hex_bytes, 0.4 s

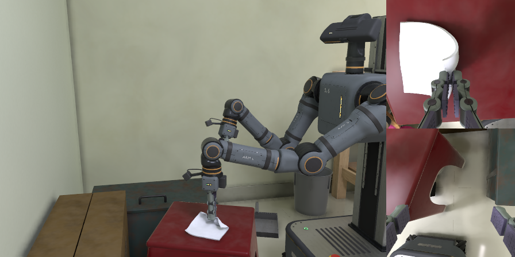R 101 432 1405, -31 92 -25, -16 21 97, 106. L 55 530 1079, 0 100 0, 28 0 96, 4. Camera 1007, 0 21 98, 100 2 0

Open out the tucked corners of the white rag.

8008018008008008000017FB86E86F8037F97FEE48
